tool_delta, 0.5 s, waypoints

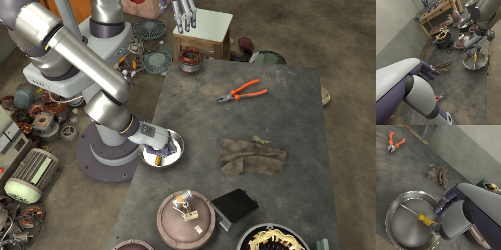R -97 764 487, 1 100 2, 99 -1 -10, 24, tips 16 32 137, 24 72 138, 6 72 138, -11 30 88. L -51 511 822, 0 100 0, -56 0 83, 106, tips 17 12 136, 28 -115 137, 5 -116 138, -18 -116 134. Camera 833, -1 79 61, 100 1 0

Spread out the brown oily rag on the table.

R497538457500500500500t500500500i500500500m500500500r500500499 L500500500
